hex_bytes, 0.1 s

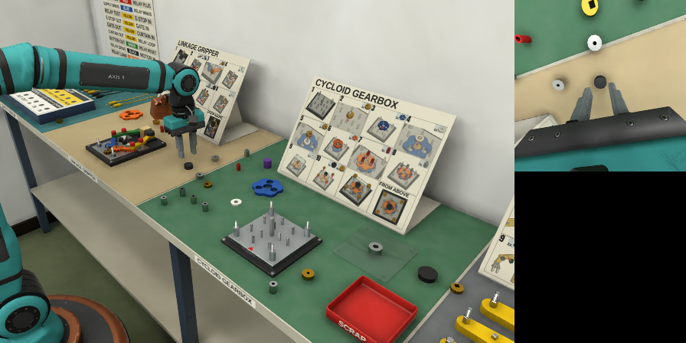R -212 592 1144, 0 100 0, -77 0 -63, 31. Base. Camera 1498, 0 50 87, 100 0 0

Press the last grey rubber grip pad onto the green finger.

7F980382E800800800B87800800800
